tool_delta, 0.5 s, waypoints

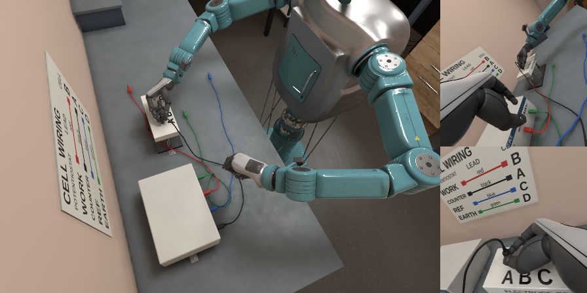R -163 696 509, 21 50 -84, -98 5 -22, 0, tips 16 36 124, 16 57 126, 6 45 63. L 77 664 298, -30 94 16, 82 34 -45, 13, tips 15 -27 125, 15 -66 125, 7 -44 74. Base. Camera 1711, 5 87 50, 100 -6 0

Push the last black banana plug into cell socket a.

R492499504500500500499t503532484i507467482m500500500 L500500500500500500499t500500500i500500500m500500500 B500500500
